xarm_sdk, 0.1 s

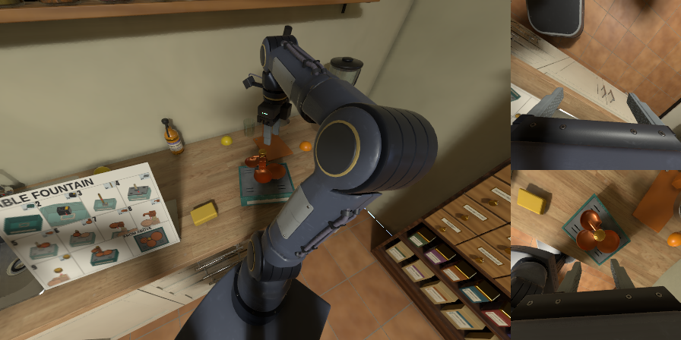R 243 -463 297, 1 0 -100, 10 -100 0, 50. L 392 398 213, 0 0 -100, 0 100 0, 110. Base. Head -54 48. Camera 17 -64 639, 39 -54 -74, -81 -59 0
right.set_servo_cartesian([243.1, -462.7, 296.9, 179.7, -0.4, 5.7])
right.set_gripper_position(384)
left.set_servo_cartesian([391.7, 398.1, 213.0, -180.0, -0.1, -180.0])
left.set_gripper_position(850)
base.move(0.0, 0.0, 0.0)
head.move(-54.0, 48.0)

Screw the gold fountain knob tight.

right.set_servo_cartesian([232.3, -460.1, 310.5, 179.9, -0.2, 5.7])
left.set_servo_cartesian([391.9, 397.9, 213.0, -180.0, -0.1, -180.0])
base.move(0.1, 0.0, 0.0)
